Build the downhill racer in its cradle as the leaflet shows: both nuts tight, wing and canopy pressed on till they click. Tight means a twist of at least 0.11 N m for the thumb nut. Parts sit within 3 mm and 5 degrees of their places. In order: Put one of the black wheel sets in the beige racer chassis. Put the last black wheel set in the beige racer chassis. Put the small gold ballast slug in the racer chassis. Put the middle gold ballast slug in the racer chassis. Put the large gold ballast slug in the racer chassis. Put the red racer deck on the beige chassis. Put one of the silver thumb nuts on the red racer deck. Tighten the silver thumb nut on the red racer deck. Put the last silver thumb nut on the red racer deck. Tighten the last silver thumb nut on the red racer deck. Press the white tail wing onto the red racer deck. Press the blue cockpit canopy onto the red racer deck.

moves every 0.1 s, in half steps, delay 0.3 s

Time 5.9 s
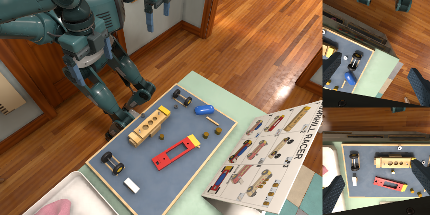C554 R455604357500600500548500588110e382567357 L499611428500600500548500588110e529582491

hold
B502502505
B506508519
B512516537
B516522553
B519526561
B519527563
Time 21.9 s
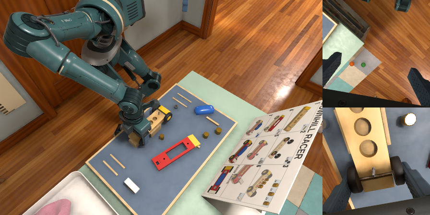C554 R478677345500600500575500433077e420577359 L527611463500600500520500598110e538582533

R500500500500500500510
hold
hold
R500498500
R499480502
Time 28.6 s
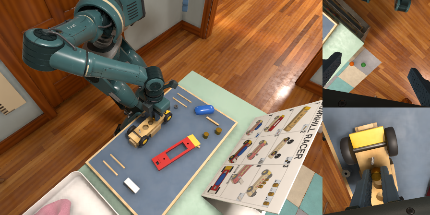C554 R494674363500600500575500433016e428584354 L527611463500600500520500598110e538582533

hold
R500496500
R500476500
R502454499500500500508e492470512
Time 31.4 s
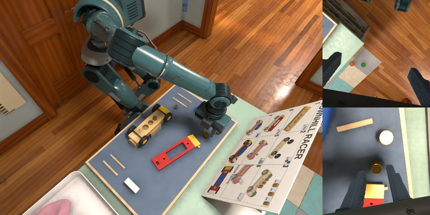C554 R544677348500600500575500433034e479587361 L527611463500600500520500598110e538582533

R502514501
hold
hold
R500498500500500500481
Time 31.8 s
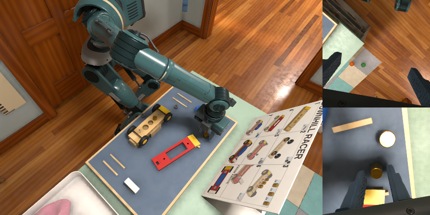C554 R544681348500600500575500433034e480590361 L527611463500600500520500598110e538582533

hold
hold
hold
hold
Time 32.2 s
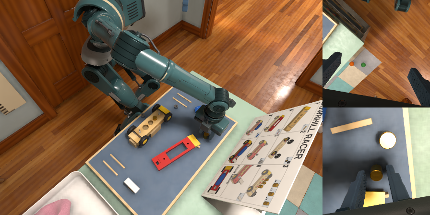C554 R544682348500600500575500433025e480590361 L527611463500600500520500598110e538582533

R500500500500500500495
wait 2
R498474499
R498446501
R493422502
R483418502
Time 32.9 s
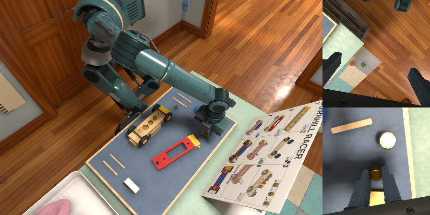C554 R544681348500600500575500433019e480588361 L527611463500600500520500598110e538582533

R457438505
R431464508e421480477
R413486514e406494471
R404496520
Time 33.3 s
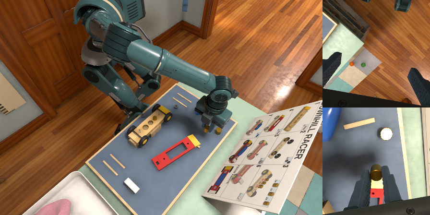C554 R542665349500600500575500434019e471580360 L527611463500600500520500598110e538582533

R399500520
R400500518e387546474
R413500516
R432500515e427530495
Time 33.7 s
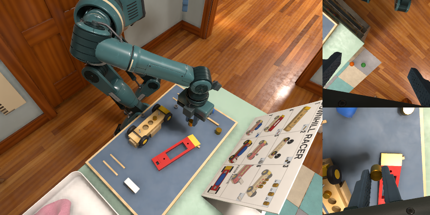C554 R523662352501600500575500434019e449581354 L527611463500600500520500598110e538582533

R438500514e447482511
R432500513e451456522
R425504511e446442531
R431516510
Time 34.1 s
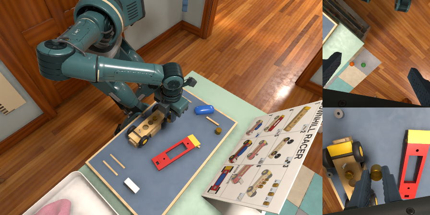C554 R506662356501600500575500434019e431587353 L527611463500600500520500598110e538582533

R455532506
R481538501
R496526499
R500512500
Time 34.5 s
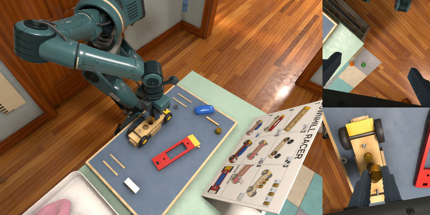C554 R491664358500600500575500433019e423578358 L527611463500600500520500598110e538582533

R502502501
hold
hold
hold
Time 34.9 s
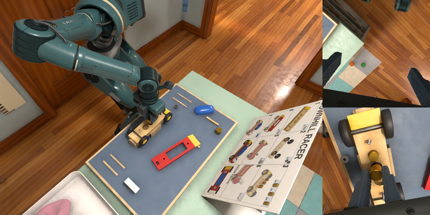C554 R490669358500600500575500433019e424579357 L527611463500600500520500598110e538582533

R501500498
R501502498
R500504500
R500506500
R500506500
R500506500
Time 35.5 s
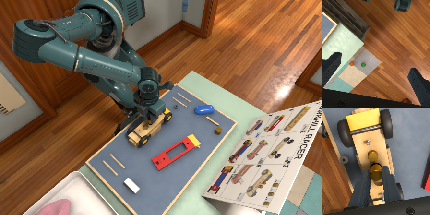C554 R490670358500600500575500433019e424579357 L527611463500600500520500598110e538582533

R500506500
R500506500
R500504500
hold
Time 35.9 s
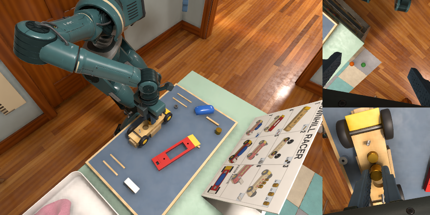C554 R490671358500600500575500433019e424580356 L527611463500600500520500598110e538582533

hold
R500508500
R500516500
hold
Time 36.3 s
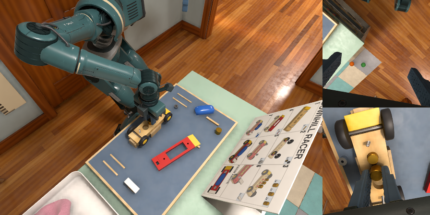C554 R490672358500600500575500433019e425580356 L527611463500600500520500598110e538582533

R500504500500500500514
R500500500500500500510
hold
hold
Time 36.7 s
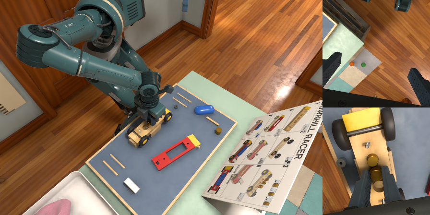C554 R490674358500600500575500433019e425582356 L527611463500600500520500598110e538582533

R500496500
R500476500
R504454499500500500508
R519448497
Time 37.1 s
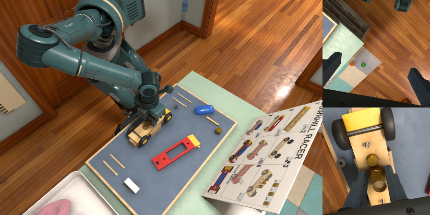C554 R490674358500600501575501433029e425582356 L527611463500600500520500598110e538582533

R538456496
R551476497500500500500
R552492498
R552500498
